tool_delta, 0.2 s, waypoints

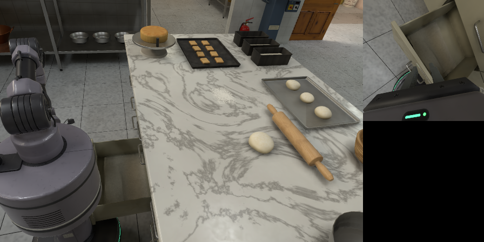R -430 998 837, 44 89 8, 90 -43 -10, 37. Camera 1533, 6 65 76, 100 -9 0

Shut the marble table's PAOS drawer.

R479460523495505484497
